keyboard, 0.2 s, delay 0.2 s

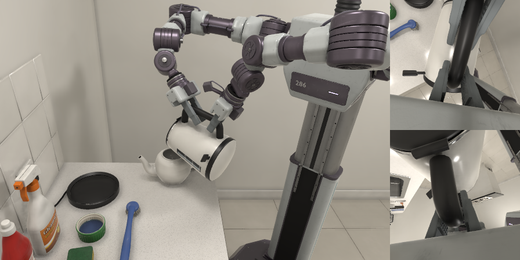R 42 448 837, 55 72 -43, 60 2 80, 24. L 75 456 814, -34 90 28, 60 -2 80, 23. Camera 740, 2 49 87, 100 -5 0

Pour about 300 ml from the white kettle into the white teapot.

R> x24 L> x23
